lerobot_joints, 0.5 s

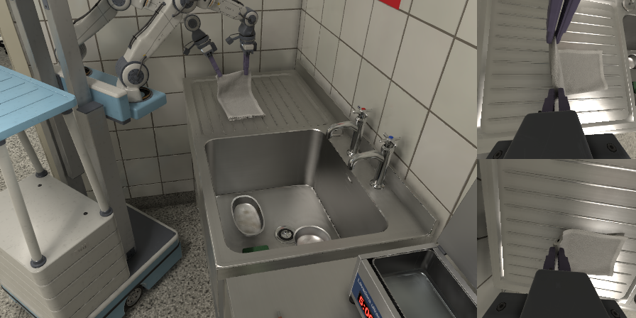R joints 29 37 80 4 63 11, 728 -414 1016, 3 5 -100, -66 -75 -6, 6. L joints -53 42 75 10 37 7, 640 -331 1016, 18 -41 -89, -65 -73 20, 7. Torso joints 717. Camera -614 -1267 1690, 67 45 -59, 56 -83 1
{"right_j1.pos": 28.7, "right_j2.pos": 36.8, "right_j3.pos": 80.0, "right_j4.pos": 3.6, "right_j5.pos": 63.0, "right_j6.pos": 11.4, "right_grip.pos": 7, "left_j1.pos": -52.8, "left_j2.pos": 42.3, "left_j3.pos": 75.1, "left_j4.pos": 9.9, "left_j5.pos": 37.1, "left_j6.pos": 7.1, "left_grip.pos": 8, "t1.pos": 717.2}

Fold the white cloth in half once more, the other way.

{"right_j1.pos": 47.9, "right_j2.pos": 37.3, "right_j3.pos": 79.3, "right_j4.pos": 19.1, "right_j5.pos": 69.9, "right_j6.pos": -14.7, "right_grip.pos": 5, "left_j1.pos": -61.2, "left_j2.pos": 48.4, "left_j3.pos": 60.8, "left_j4.pos": 9.2, "left_j5.pos": 45.8, "left_j6.pos": 17.3, "left_grip.pos": 7, "t1.pos": 717.2}
